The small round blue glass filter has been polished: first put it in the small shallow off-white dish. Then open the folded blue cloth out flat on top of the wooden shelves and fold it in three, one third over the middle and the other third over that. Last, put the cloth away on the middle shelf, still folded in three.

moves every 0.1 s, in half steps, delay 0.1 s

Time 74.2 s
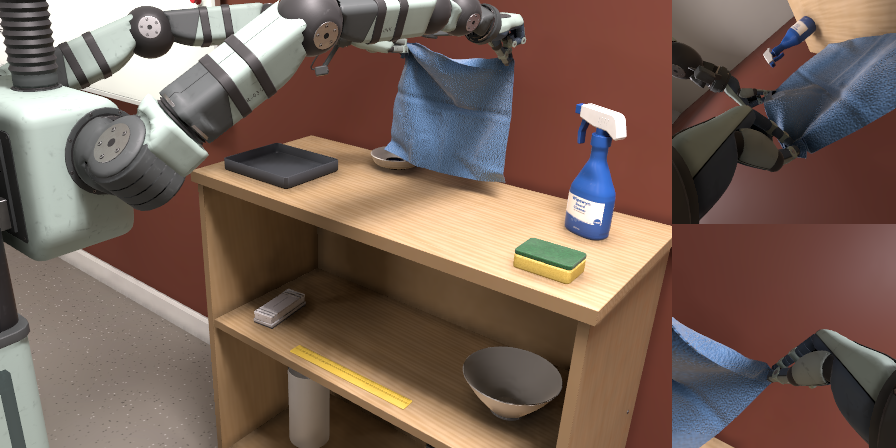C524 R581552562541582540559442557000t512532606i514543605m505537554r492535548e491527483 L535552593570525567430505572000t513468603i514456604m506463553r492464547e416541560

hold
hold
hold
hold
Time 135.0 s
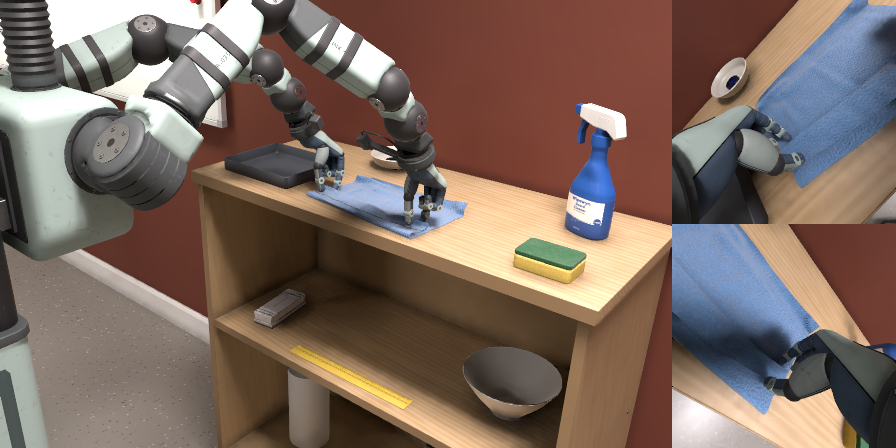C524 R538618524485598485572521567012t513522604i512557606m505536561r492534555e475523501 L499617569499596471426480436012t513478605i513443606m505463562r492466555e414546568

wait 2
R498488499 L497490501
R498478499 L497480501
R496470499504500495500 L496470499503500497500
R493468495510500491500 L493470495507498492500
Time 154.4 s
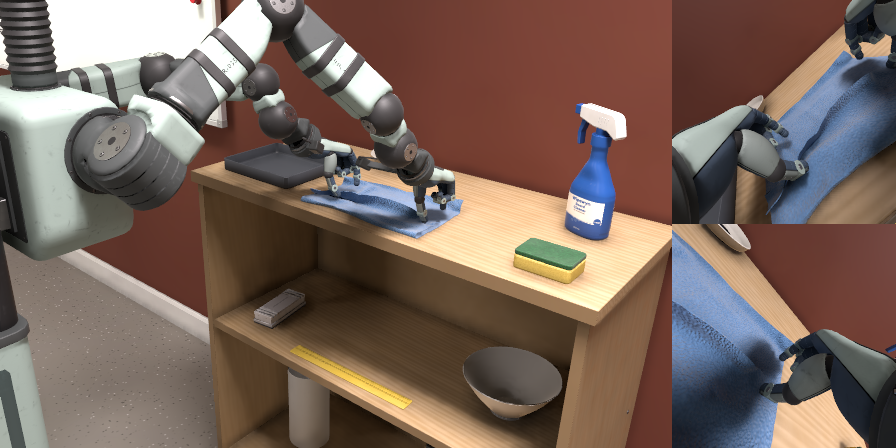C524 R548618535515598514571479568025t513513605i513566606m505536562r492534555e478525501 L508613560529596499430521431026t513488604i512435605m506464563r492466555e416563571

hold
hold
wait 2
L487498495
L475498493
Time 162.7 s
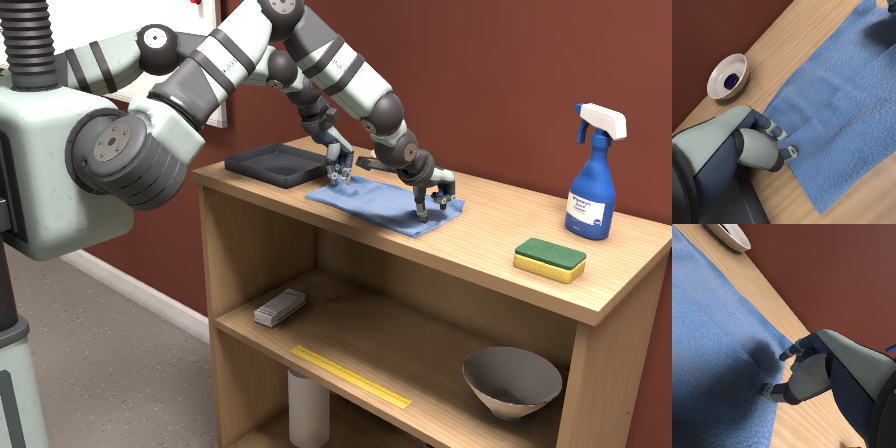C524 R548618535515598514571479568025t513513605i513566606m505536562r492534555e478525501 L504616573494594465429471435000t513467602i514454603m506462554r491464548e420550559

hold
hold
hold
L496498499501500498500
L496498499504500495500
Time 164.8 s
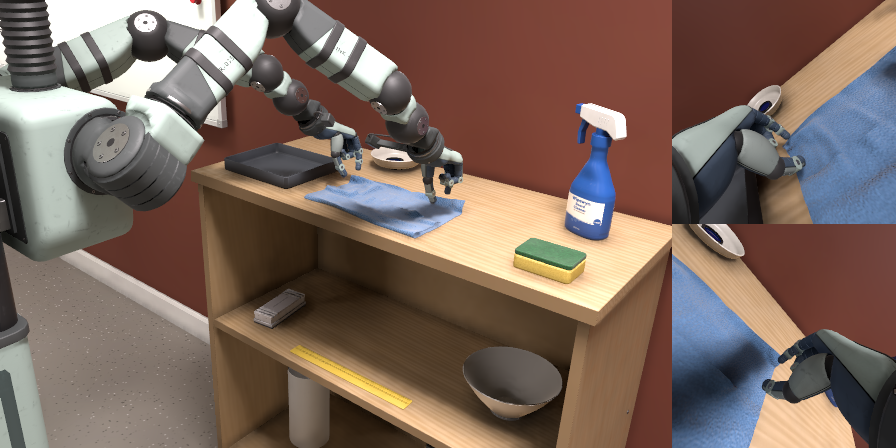C524 R552610540510599509570487570017t513518604i513560605m505536562r492534556e477524500 L511610580527595486433508426017t512482604i513439605m505464562r492466556e415544565

R512488515493498508500 L505488508493500495500
L499492502
hold
hold
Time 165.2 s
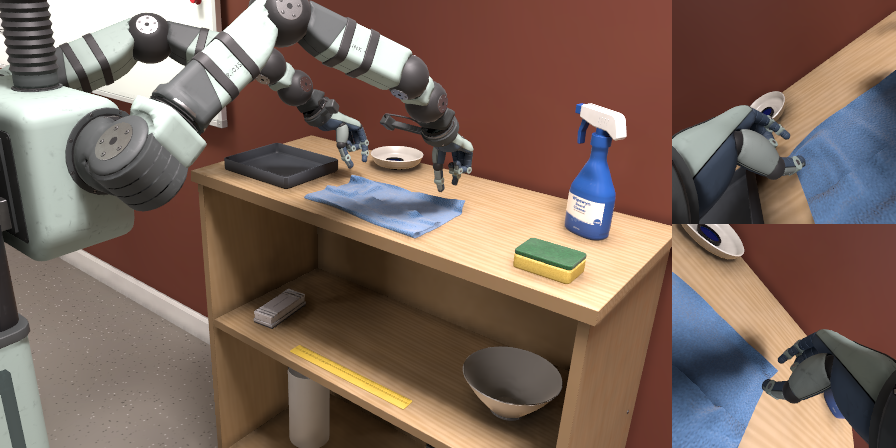C524 R555608544502600503570497571018t513518604i513560605m505536562r492534555e480527500 L513607583530594481433506426017t512482604i513439605m505464562r492466556e414545567

R502504505 L498504506498498499500
R509510510501498498500 L500510511497496501500
R518520515501496498500 L503518516496494501500
R521524518501496498500 L505522517494492500500
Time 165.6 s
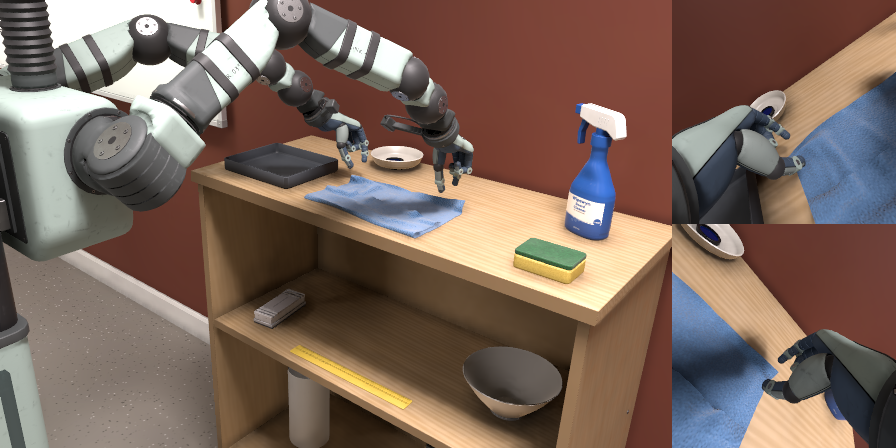C524 R556609545503600503570496572018t513518604i513560605m505536562r492534555e481528500 L514608584530593480434505425017t512482604i513439605m505464562r492466556e415546566

R517526517 L503526516494494500500
R510524512501498498500 L500526511496496501500
R502524505 L498524506
R500524500 L496522501
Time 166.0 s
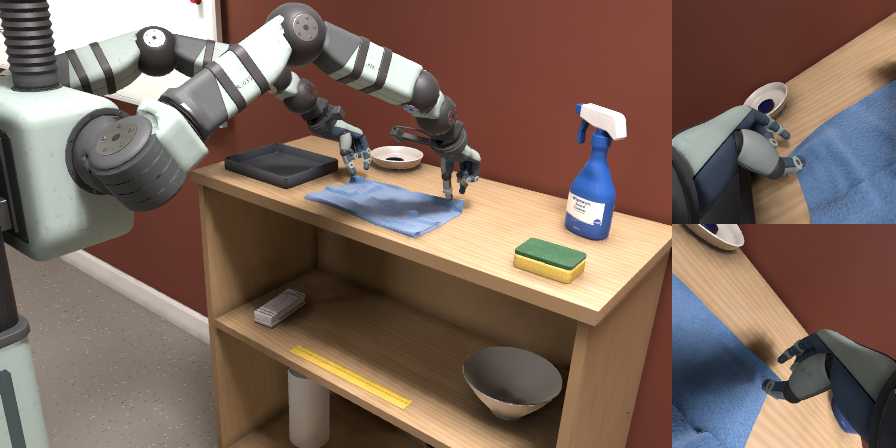C524 R560614548503600503568496573018t513518604i513560605m505536562r492534555e485535501 L515613587530593478437502423017t512482604i513439605m505464562r492466556e417551566

R498520499 L496518499
R498514499 L496516499
hold
R496500499
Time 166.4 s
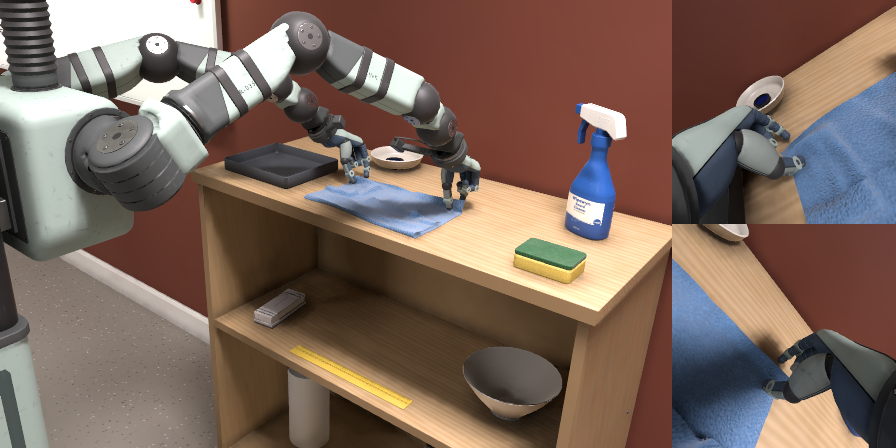C524 R560619548504600503568495574018t513518604i513560605m505536562r492534555e487538502 L515618587530593478437502422017t512482604i513439605m505464562r492466556e418554566

hold
L494498500
hold
hold
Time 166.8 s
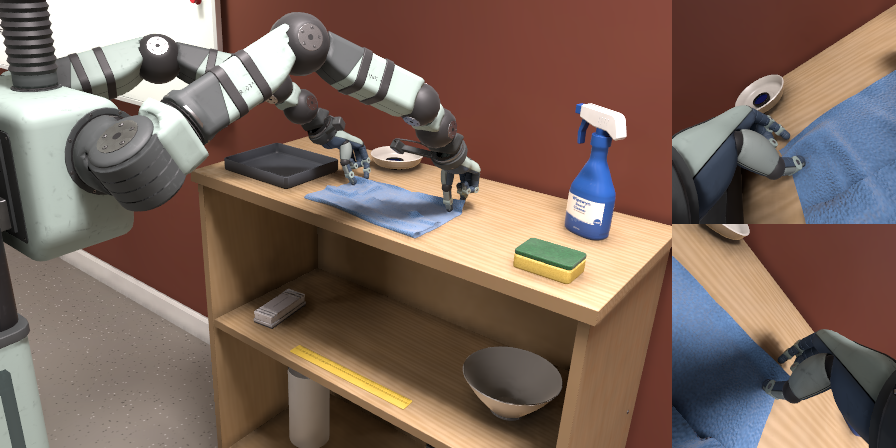C524 R560619548504600503568495573018t513518604i513560605m505536562r492534555e487538502 L515618587530593478437502422017t512482604i513439605m505464562r492466556e417554567

L496500499
R496500499t500501500i500499500 Lt501498500i500501500
R494500498t500502500i500498500 L494502498t501497500i500502500
R493500495t500506499i500494499m500500498r500500498 L493502495t501493499i501506499m500500498r500500498
Rt500502500i500498500m500501500r500500501 L493500495t500492499i500508499m501500497
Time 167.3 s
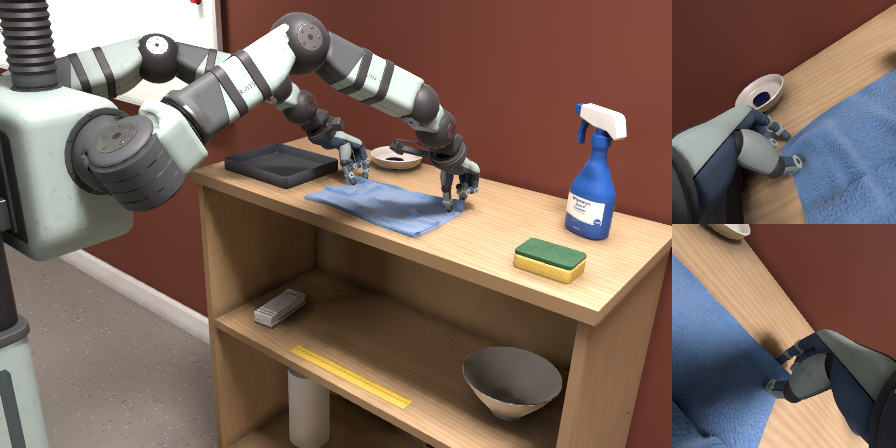C524 R560619548504600503568495573016t513520604i513559605m505536562r492534555e487538502 L515618587530593478437502422015t513480604i513441605m505464562r492466556e417554567

R495498496t500503500i500496500m500500501r500500501 L493500495t500492498i500507498r500500497
R493498495t500502501 Lt500497500i500503500m500500497
R493498495t500503500i500496500 L493498495i500500501r500500498
R493498495t500504500i500496500 L491498495i500499501m500500498r500500498
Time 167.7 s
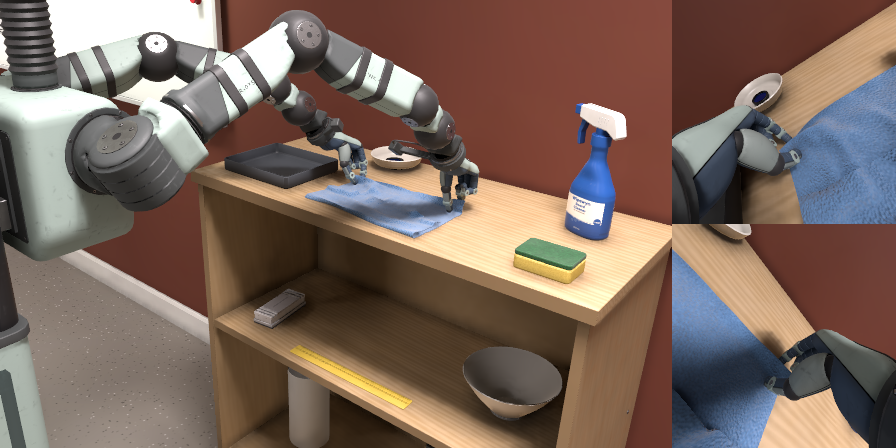C524 R559619547504600503568495573010t513523604i513555605m505536563r492534556e486537502 L514618586530593478437502422004t514473603i513448604m505464558r492466552e417553567

R493498495t499504500i500496500 L491498495t500498500i500502500m500499499r500499498
R493498495t499504500i500496500 L493498495i500503499
R493498495t500504500i501496500 L493498495t499497500i500503499r500499499
R493498495t500504500i500496500 L493500495
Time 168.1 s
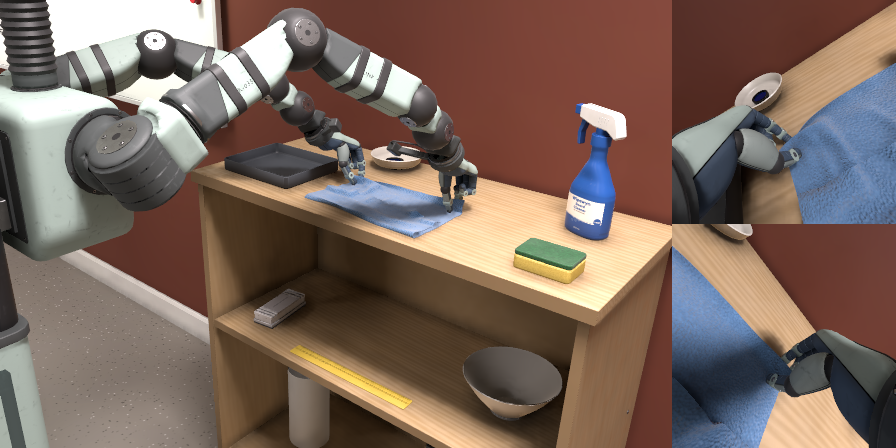C524 R559620546504600503568495573003t512528604i513550605m505536563r492534556e486536502 L513618585530593478437502422003t514471603i513449604m505463556r492465550e416552568

R492496497t500504500i500496500 L493498495i500502500m500500499
R494496498t500504500i500496500 Lt500499500i500502500
Rt500504500i501495500 L496498499i500501500
Rt500504500i501495499 Lt500499500i500501500m500500501
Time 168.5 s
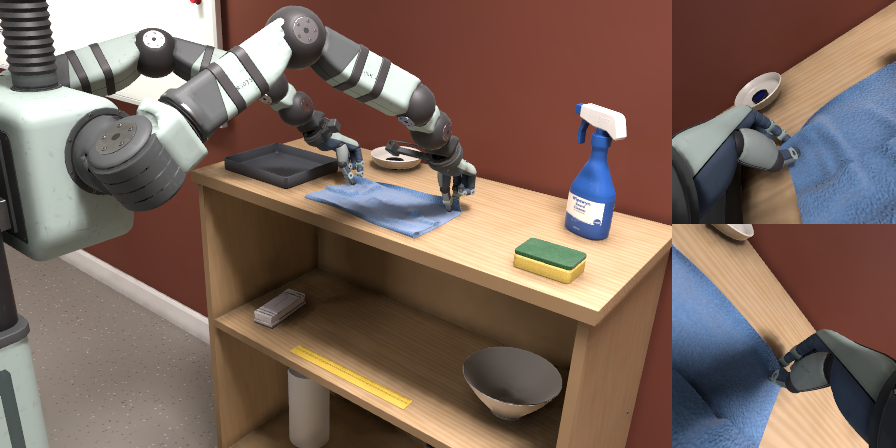C524 R558619546504600503568495574000t513532605i514546606m505536563r492534556e485535502 L513618584530593478437502422000t513469603i513451604m505463555r492465550e416552568

Rt500505500i501494499 Li500501500
Rt500506499i501494498 Lt500499500i500502500
Rt500508499 Lt500498500
Rt500506498i500495498 Li500502500
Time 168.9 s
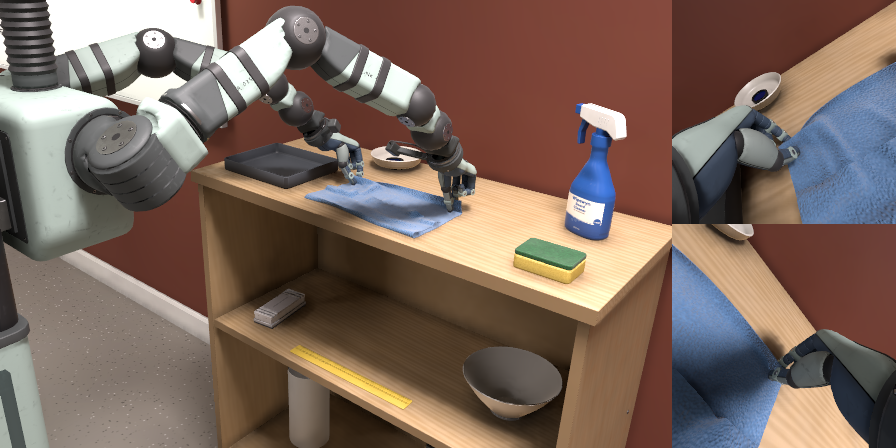C524 R558619546504600503568495573000t512534605i514545606m505536563r492534556e485535502 L513618584530593478437502422000t513468603i513452604m505463556r492465550e416552568

Rt501510496i501490497m500500498r500500498 Lt500498499i500502499
Rt501512496i502488496m500500497 Lt500497499i501503499m500500499
Rr500500497
Rm500500497
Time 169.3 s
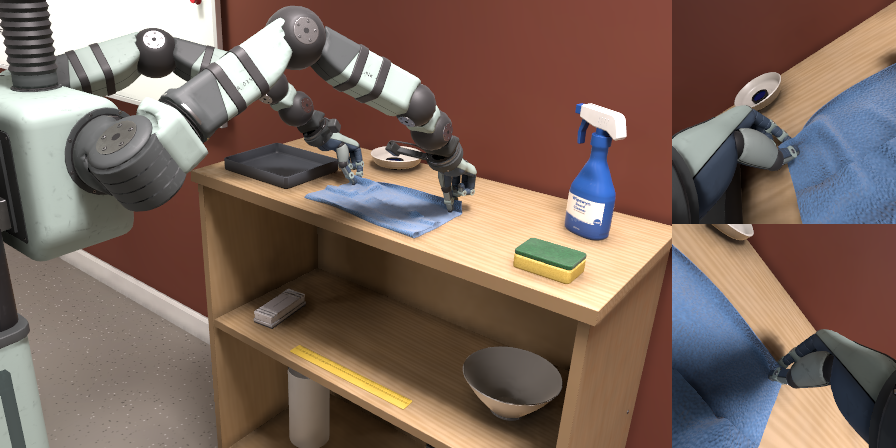C524 R558619546504600503568495573000t512534606i514544606m505537560r492534554e485535502 L513618584530593478437502422000t513467603i514453604m505463556r492465550e416552568

Rr500500498 Lr500500499
Rm500500497r500500498 Li500503499
R496496499i502488496r500500498 L496498499t500497499m500500499
R496494499m500500497r500500498 L496494499r500499499
R494488498r500500498 L494488498
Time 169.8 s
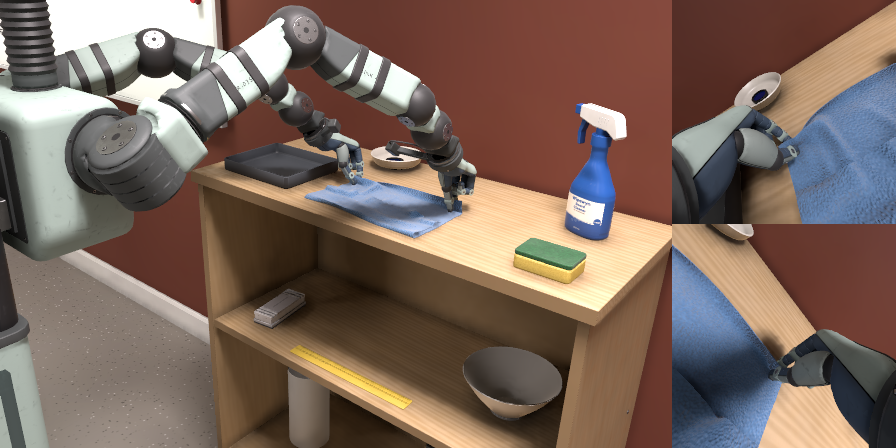C524 R558619546504600503568495573000t512534606i514544606m505537557r492534550e485535502 L513618584530593478437502422000t513467603i514453604m505463555r492465549e416552568

R491480495m500500498r500501498 L491482495i500504499
R490478492m500501498r500501498 L489480494t500496499
R490478492 L489480494m500500499
R491486495r500501499 L493486495
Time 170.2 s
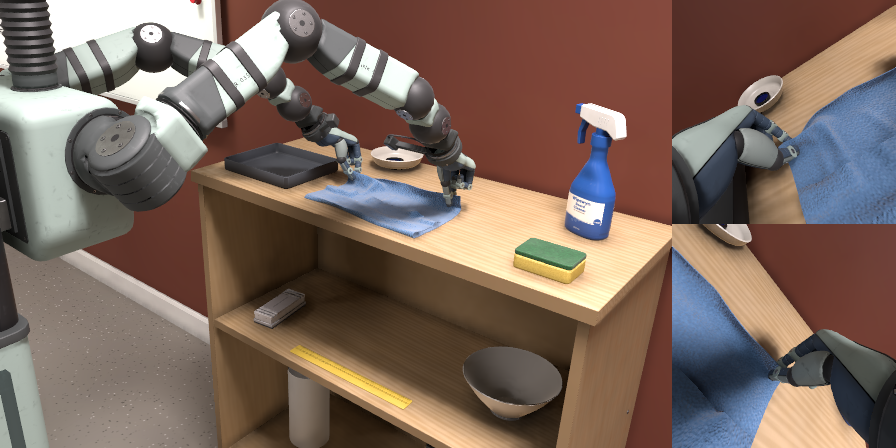C524 R557616545504600503568495573000t513534606i515544606m505537554r492535548e484533501 L512615584530593478437502422000t513467603i514453604m506463555r492464548e415549568

R494492498 Lt500495499i501504499r500500499
Rm500500499r500501499
Li501505498
R498498499 L496498501t500494498i500506498m500499499
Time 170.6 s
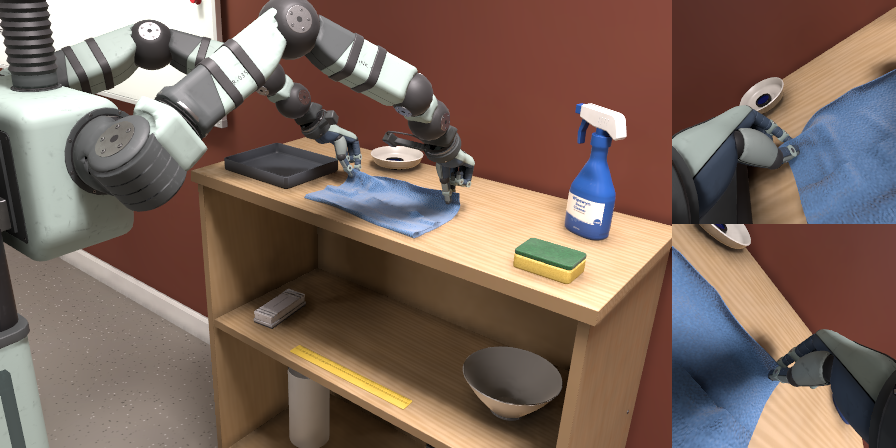C524 R557615544504600503568495573000t513534606i515544606m505538553r492536547e483531501 L512614583530593478437502422000t513467604i514453605m506463554r492464547e414548568

hold
Li501506498
L496498501
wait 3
R491490495503500499500 L493492495
R485482488503500497500e489488502 L488486491503498499500
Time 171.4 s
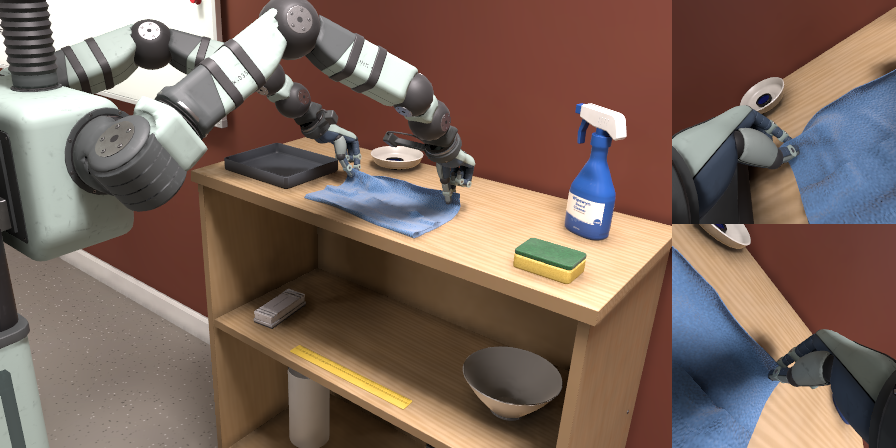C524 R557615544504600503568495573000t513534606i515544606m505538552r492536547e483532501 L512614583530593478437502422000t513466604i514453605m506462553r492464547e414548568

R477472477506502494500e478476501 L483478483508498496500
R469468468507502492500 L478474477510498495500
R463470461507500492500 L474476471510498495500
R458478457509500493500 L470482470510496495500
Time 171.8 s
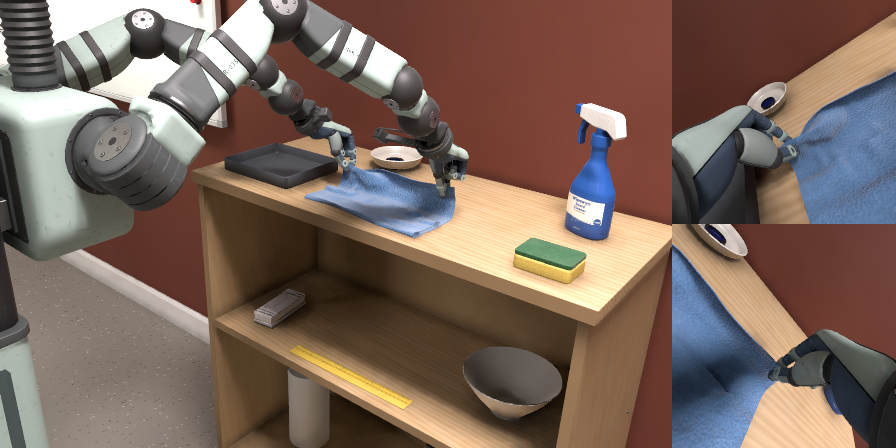C524 R552609539508599508568489572000t512534606i515544606m505538552r492536547e479526500 L509610580533593483438507422000t513466604i514453605m506462553r492464547e412543568

R457494455509502493500 L469494468510498495500
R457508455509502493500 L470504466512498496500
R460520458507500492500 L473514469510498495500
R465526462507500492500 L476520472510498497500
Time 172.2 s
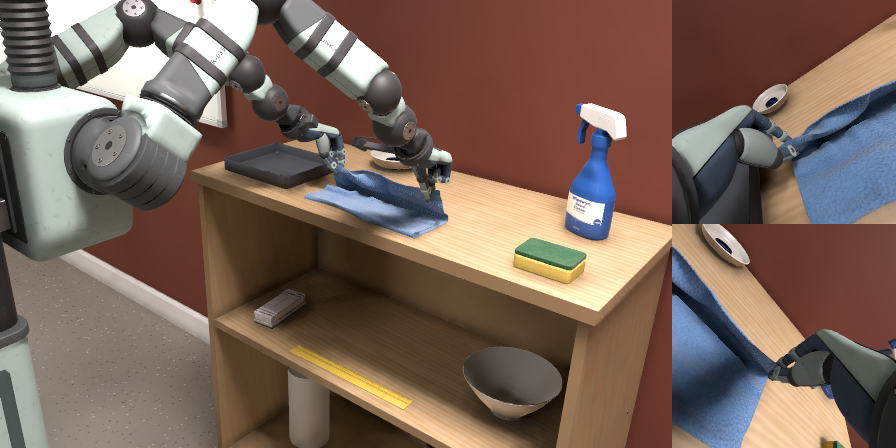C524 R544609530514598514568480571000t512534606i515544606m505538552r492536547e474519497 L503609573536593491440516421000t513466604i514453605m506462553r492464547e410538567

R471530468506500494500 L480524478510498497500
R477530475506502496500 L483524483508498496500
R483524483505500498500 L487520489505498498500
R488516491503500497500 L490512492
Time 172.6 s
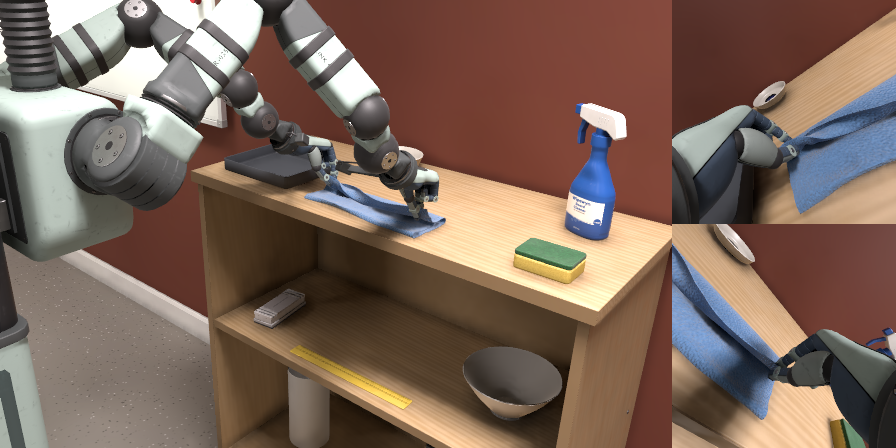C524 R539615524518597519567474569000t512534606i515544606m505538552r492536547e476519495 L500614569538592497442522422000t513466604i514453605m506462553r492464547e411538565

R493506495 L495504496
hold
R496498499 L496498499
hold
hold
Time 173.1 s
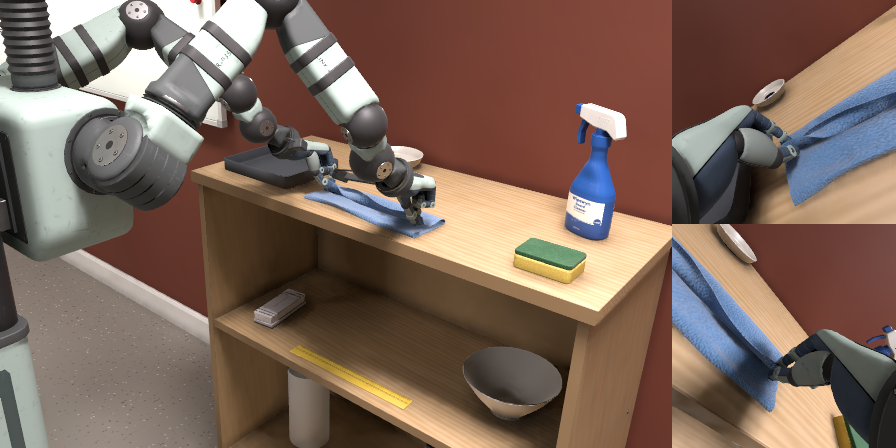C524 R538616523519596520567473569000t512534606i515544606m505538552r492536547e477520494 L499615569538592498442522422000t513466604i514453605m506462553r492464547e412538565

hold
R490498492
R485498488t501509497i501492497m500500501r500500501
R487496489t500499498i499502499m500500505r500499504
Rt500490499i497514501m500499507r500498506
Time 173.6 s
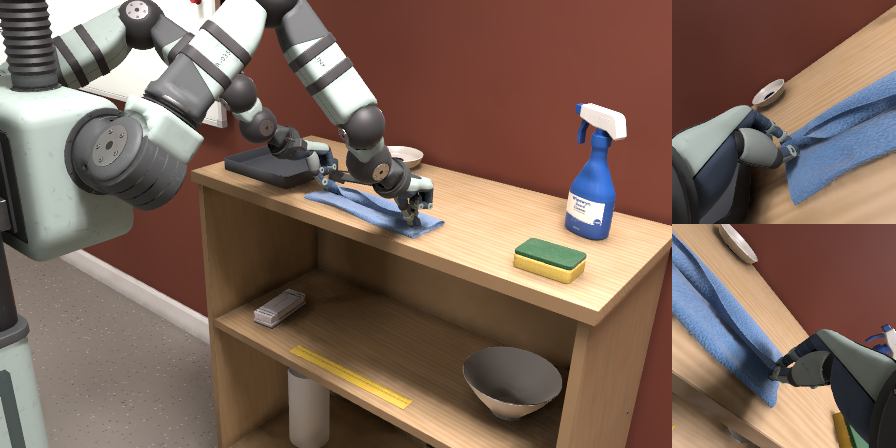C524 R537616522519596520567473569000t513533606i515543606m505537553r492536547e477519493 L499615569538592498442522422000t513466604i514453605m506462553r492464547e412538565

Rt500488499i498515500m500501506r500499505
Rt500489499i498515499m500500505r500499505
Rt500495500i500506498
R496498499m500499502
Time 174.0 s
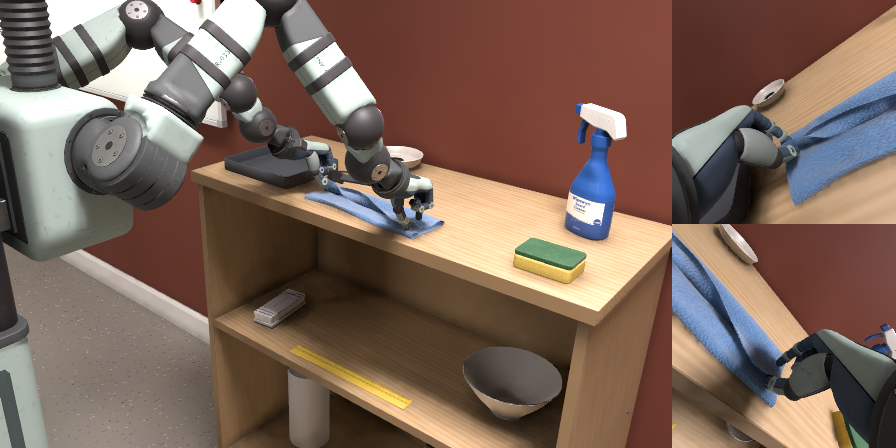C524 R536616521519596520567473569013t512522604i513557606m505537561r492534554e477519493 L499615569538592498442522422000t513466604i514453605m506462553r492464547e412538565

R491498495497500503500
R484498490493500508500
R478496485487500512500
R475490487484500513500
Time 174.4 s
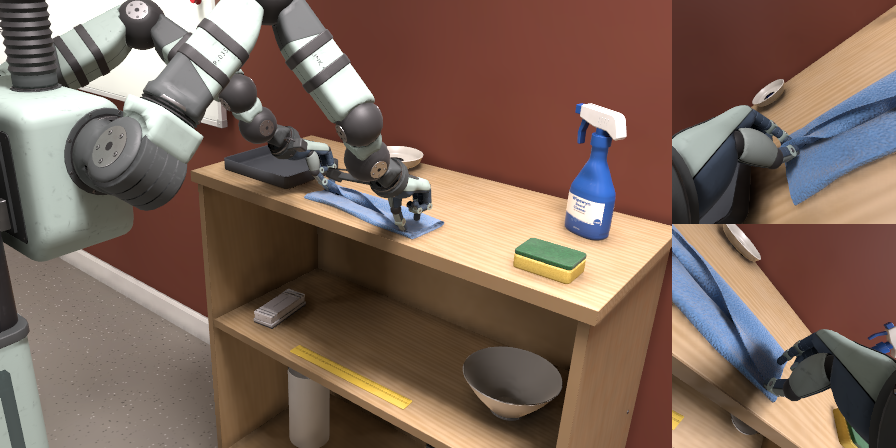C524 R534617520515597516568478570014t512521605i513558605m505537562r492534555e476518493 L499615569538592498442522422000t513466604i514453605m506462553r492464547e412538565

R478480490484500513500
R483472494487500512500
R488470498490500511500
R491476501493500508500
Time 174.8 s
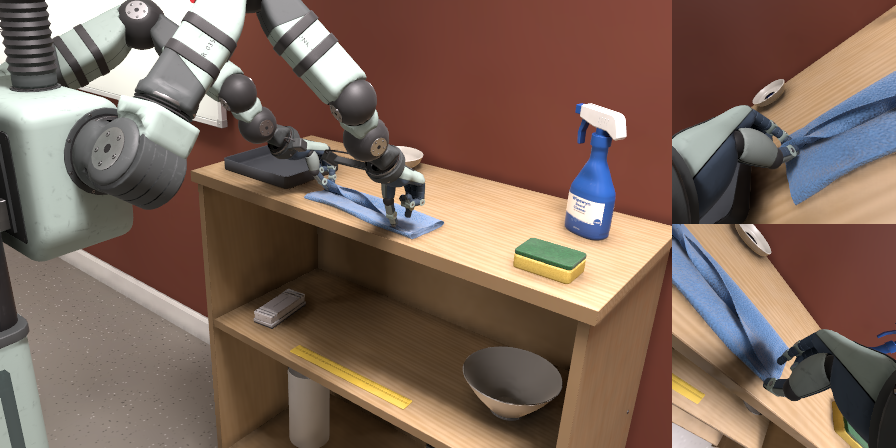C524 R530613518506600506569491571014t512521605i513558605m505537562r492534555e470515494 L499615569538592498442522422000t513466604i514453605m506462553r492464547e412538565

hold
hold
R498498499
hold
L496498499t500495498i501505498
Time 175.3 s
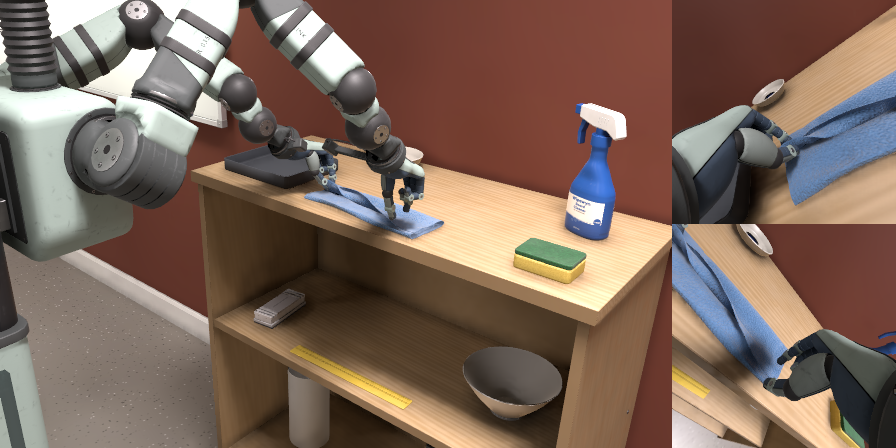C524 R530611518503600504570495572014t512521605i513558605m505537562r492534555e467513494 L499615569538592498442522422000t513466604i514453605m506462553r492464547e412538565

L493498495t500502500i500499500m500500502r500501502
L492498493t499511501i499490501m500501506r500502505
Lt500515501i499487501r500502507
Li499489500
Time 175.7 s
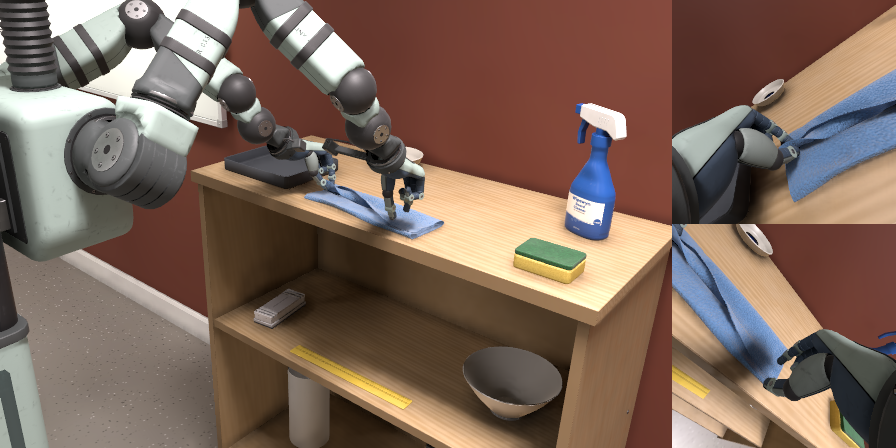C524 R530611518503600504570495572014t512521605i513558605m505537562r492534555e467513494 L499615568538592498442522422000t513470604i513451605m506462556r492465550e412538564

Lt500507500m500500502r500500503
Lm500500502
Lr500500501
Lm500500502
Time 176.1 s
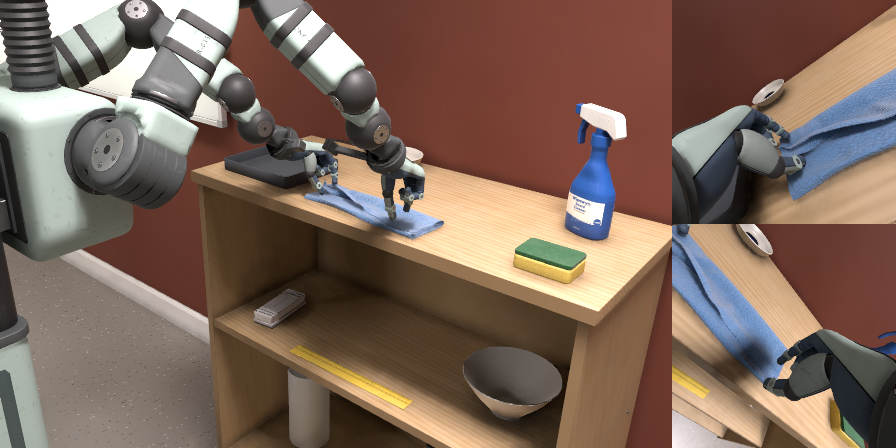C524 R530611518503600504570495572014t512521605i513558605m505537562r492534555e467513494 L498615568538592498442522422018t513482605i513440605m506463561r492466555e412538564

R496498499 L498500499
hold
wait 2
L497492501499500504500t500501500i500499500
L499484502498502512500t500502500i500498500
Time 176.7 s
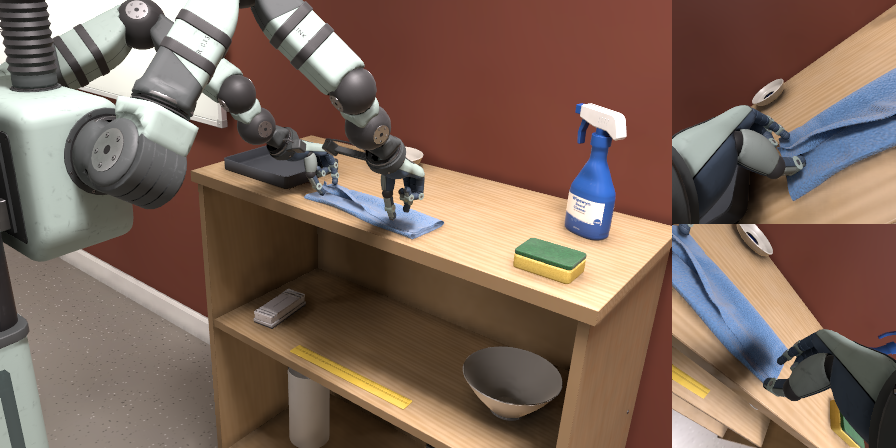C524 R530611518503600504570495572014t512521605i513558605m505537562r492534555e467513494 L499616568538592498442522422018t513482605i513439605m506463562r492466555e412538564

L501474503495506519500
L501470503492506523500
L501470504492506521500
L499478502495504515500
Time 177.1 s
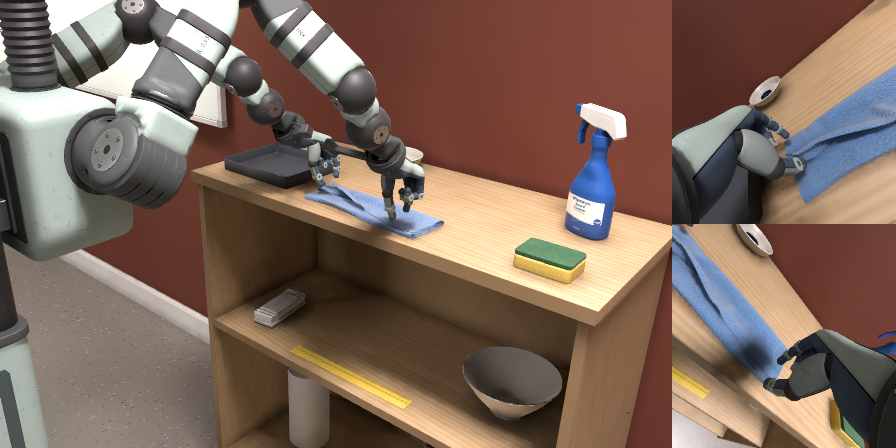C524 R530611518503600504570495572014t512521605i513558605m505537562r492534555e467513494 L499611568525597493437511423021t512484605i513438605m506463562r492466555e411536563

L498488499497502508500
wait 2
L496498501500500500500
hold
L497498501
L500502500495502502500
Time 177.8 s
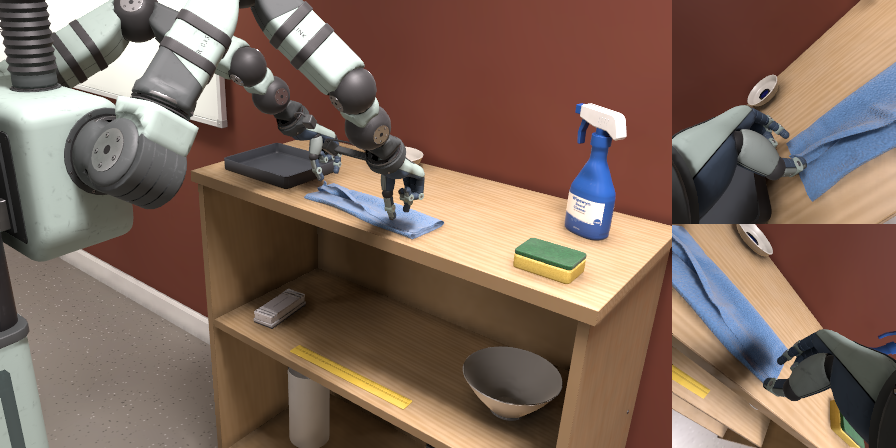C524 R530611518503600504570495572014t512521605i513558605m505537562r492534555e467513494 L499609568519598491435506424021t512484605i513438605m506463562r492466555e411535562

L501506498487504506500
L503512499479506511500
L503518497474508514500
L501522496479506511500
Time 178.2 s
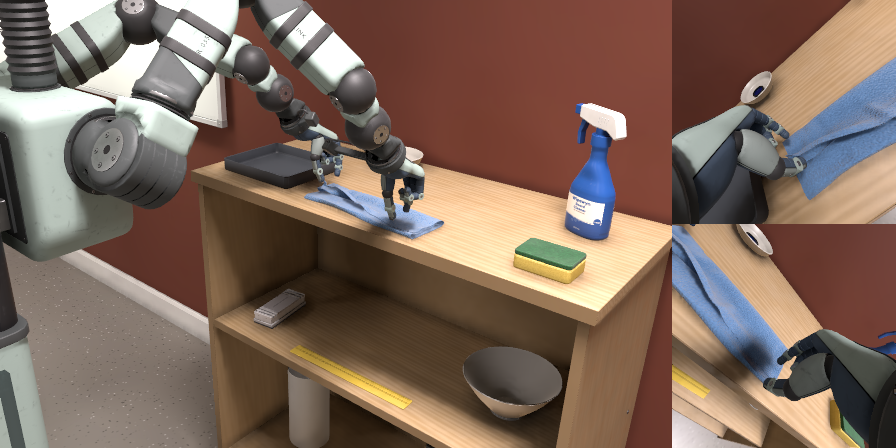C524 R530611518503600504570495572014t512521605i513558605m505537562r492534555e467513494 L499610568515597482434496425021t512484605i513438605m506463562r492466555e412537564

L496522492485504507500
L490516488492502504500
L485508484
L482502481
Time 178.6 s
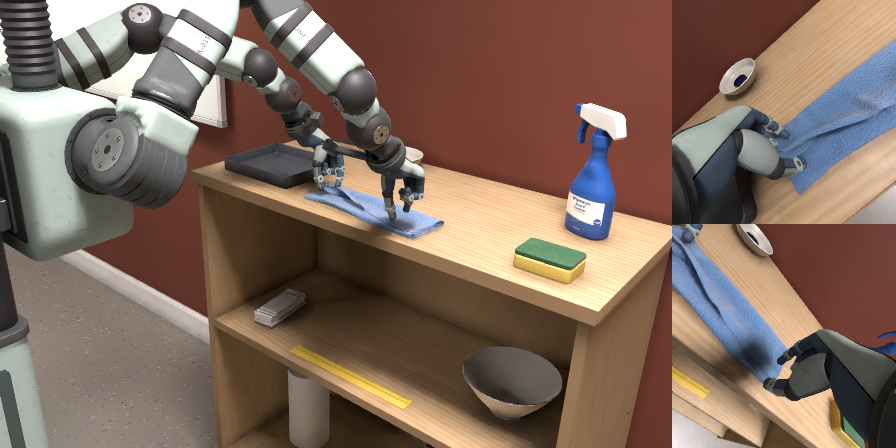C524 R530611518503600504570495572014t512521605i513558605m505537562r492534555e467513494 L499615566508595471432484429021t512484605i513438605m506463562r492466555e413541566

L482500481
L481498482
L479498482
L480498480
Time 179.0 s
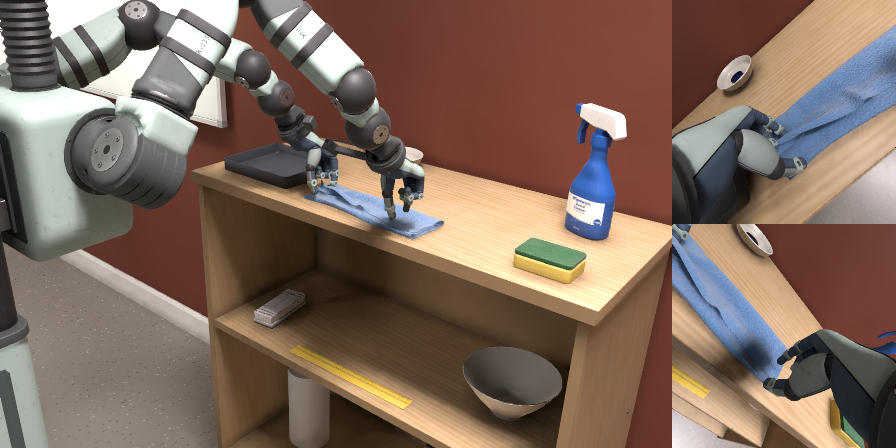C524 R530610518503600504570495572014t512521605i513558605m505537562r492534555e467513494 L496615562508595470432484429021t512484605i513438605m506463562r492466555e411539566

L478498479e495498507
L478496479
L478492479502500501500
L483480483511498500500
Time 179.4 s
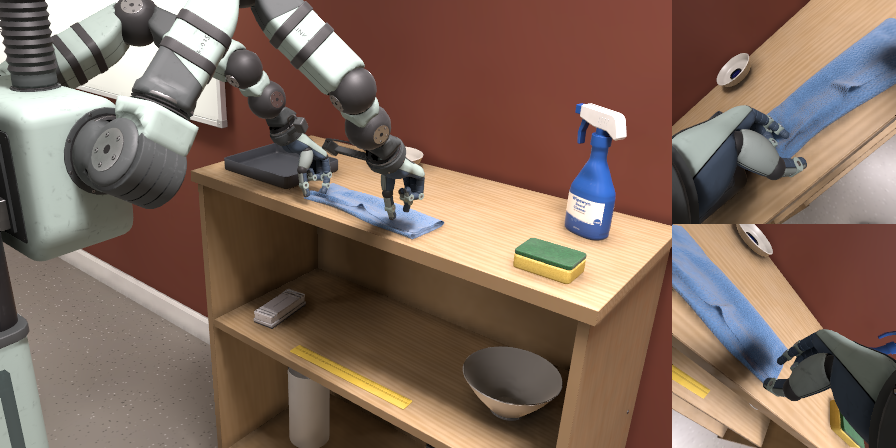C524 R530611518503600504570495572014t512521605i513558605m505537562r492534555e467513494 L492615558508595470432483429021t512484605i513438605m506463562r492466555e410537568

L486470486517496500500
L491466490520496499500
L493470495518498498500
L496482501
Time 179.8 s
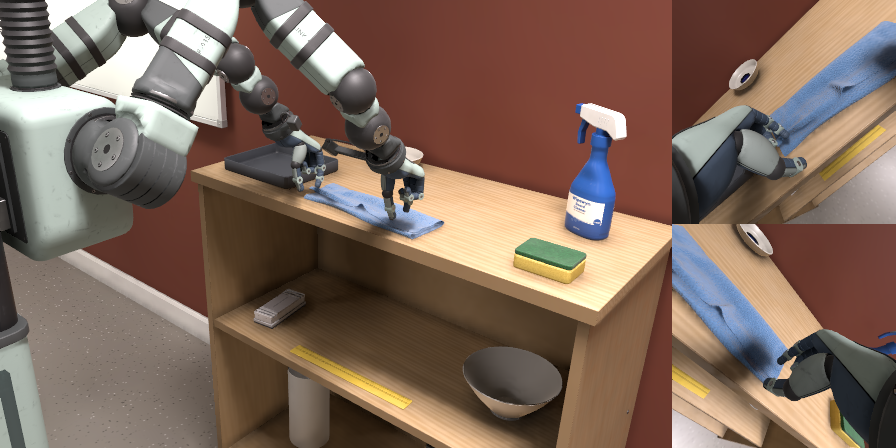C524 R530611518503600504570495572014t512521605i513558605m505537562r492534555e467513494 L490610555509598480433491426021t512484605i513438605m506463562r492466555e409532563

L496494501504500499500
hold
hold
hold
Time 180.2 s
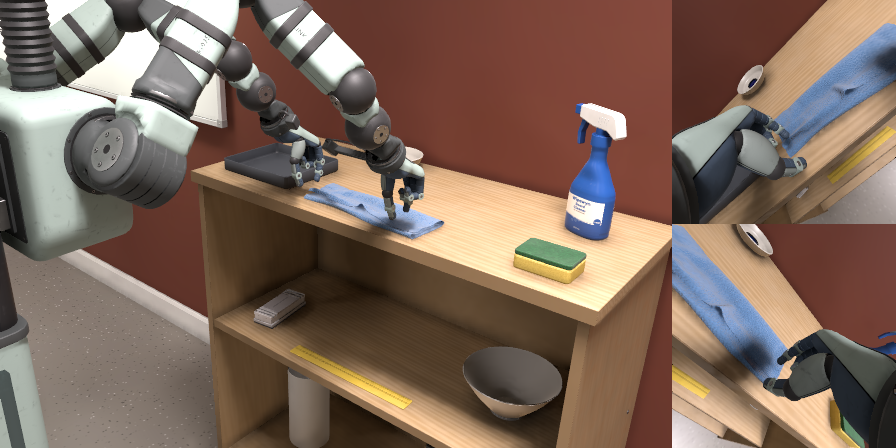C524 R530611518503600504570495572014t512521605i513558605m505537562r492534555e467513494 L489608555509598485433495426021t512484605i513438605m506463562r492466555e409530560

R502500505t500498500i500501500 L507500509501500503500t500501500i500499500
R509500512497500501500t500497500i500503500 L515502516505502504500
R507500511t500497500 L512504513e514528509
Le511540529
